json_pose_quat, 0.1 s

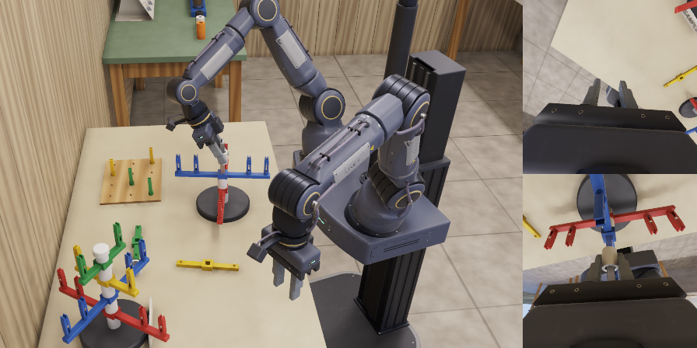R 394 -148 180, -42 21 -88, -45 -89 0, 26. L 468 438 271, 0 0 -100, 31 -95 0, 34. Base. Camera 818 1098 1071, -32 -74 -59, -92 38 3
{"right": {"position": [0.394, -0.148, 0.180], "rotation": [0.054, -0.944, 0.224, 0.237], "gripper": 0.026}, "left": {"position": [0.468, 0.438, 0.271], "rotation": [0.000, 0.987, 0.158, 0.000], "gripper": 0.034}, "base": [0.000, 0.000, 0.000]}

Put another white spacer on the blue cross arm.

{"right": {"position": [0.393, -0.148, 0.157], "rotation": [0.055, -0.944, 0.224, 0.235], "gripper": 0.000}}
